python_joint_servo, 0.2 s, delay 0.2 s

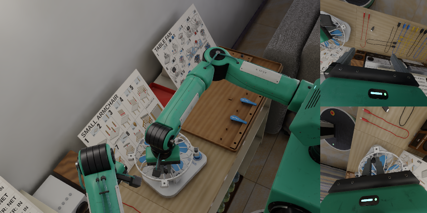R joints 98 3 -89 91 -82 91 -31, 500 120 265, 0 0 -100, 87 49 0, 13. L joints 106 56 -75 101 105 -115 49, 537 336 428, 0 0 -100, 0 100 0, 110. Torso joints 607. Base. Camera 140 598 1322, 37 -53 -76, -87 -47 -10
right.servo_j([1.717, 0.053, -1.557, 1.594, -1.427, 1.588, -0.534])
right.gripper.move(0.013)
left.servo_j([1.846, 0.980, -1.316, 1.756, 1.830, -2.009, 0.855])
left.gripper.move(0.110)
torso.move(0.607)
base.move(0.000, 0.000, 0.000)

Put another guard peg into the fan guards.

right.servo_j([1.679, 0.015, -1.592, 1.552, -1.472, 1.553, -0.556])
right.gripper.move(0.000)
